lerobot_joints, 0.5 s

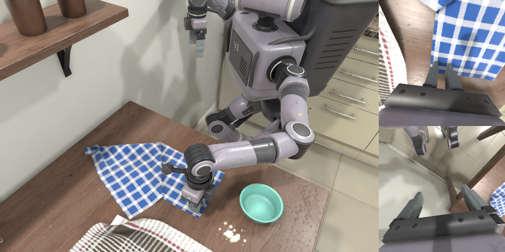R joints 128 5 -87 83 -53 100 -98, 341 18 978, 0 0 -100, 0 100 0, 94. L joints 91 67 -82 63 -94 100 -49, 464 559 779, -2 0 -100, -70 -72 1, 21. Torso joints 160. Camera 588 935 1486, -17 -69 -70, -97 22 2
{"right_j1.pos": 127.9, "right_j2.pos": 5.3, "right_j3.pos": -87.1, "right_j4.pos": 82.7, "right_j5.pos": -52.8, "right_j6.pos": 99.9, "right_j7.pos": -98.3, "right_grip.pos": 100, "left_j1.pos": 91.4, "left_j2.pos": 66.7, "left_j3.pos": -82.0, "left_j4.pos": 62.5, "left_j5.pos": -94.0, "left_j6.pos": 99.7, "left_j7.pos": -48.7, "left_grip.pos": 23, "t1.pos": 160.5}

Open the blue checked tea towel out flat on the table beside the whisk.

{"right_j1.pos": 127.9, "right_j2.pos": 5.2, "right_j3.pos": -87.2, "right_j4.pos": 82.5, "right_j5.pos": -52.9, "right_j6.pos": 100.0, "right_j7.pos": -98.3, "right_grip.pos": 100, "left_j1.pos": 90.7, "left_j2.pos": 66.7, "left_j3.pos": -82.0, "left_j4.pos": 62.4, "left_j5.pos": -93.9, "left_j6.pos": 99.0, "left_j7.pos": -48.8, "left_grip.pos": 23, "t1.pos": 160.4}
